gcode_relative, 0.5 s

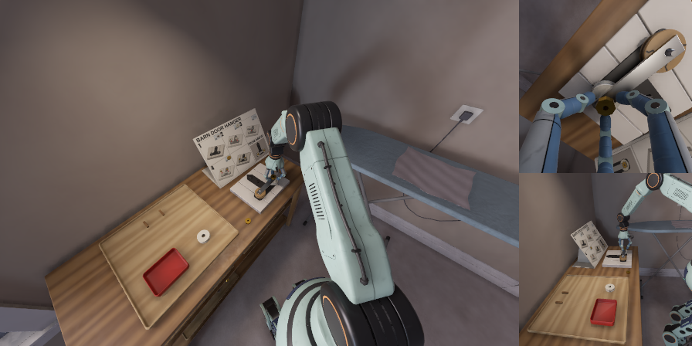R 552 -139 81, -1 0 -100, 73 68 -1, 36, tips 0 -26 147, 23 13 147, -22 13 147. Base. Camera 43 178 790, 60 -27 -75, -42 -91 0

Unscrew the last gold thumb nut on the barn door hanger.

G91 G1 X0.0 Y0.0 Z0.0 A-0.2 B0.0 C-33.1 S35.9
